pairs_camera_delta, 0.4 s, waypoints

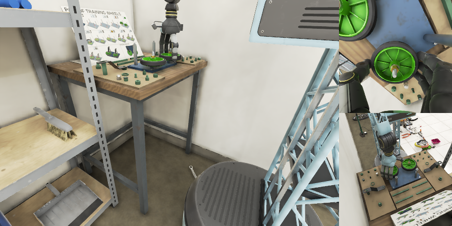R 3 -326 906, -3 87 48, -30 -47 83, 120, tips 0 -74 176, 30 63 179, 0 69 178, -30 63 178. Base. Camera 1012, 3 -87 -49

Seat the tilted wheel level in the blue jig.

position x=+0 y=+2 z=+1 grip=+1 thumb thumb_x=+0 thumb_y=-1 thumb_z=+0 index index_x=+0 index_y=+1 index_z=+0 middle middle_x=+0 middle_y=+1 middle_z=+0 ring ring_x=+0 ring_y=+1 ring_z=+0 | base forward=+0 left=+0 turn_left=+0.0
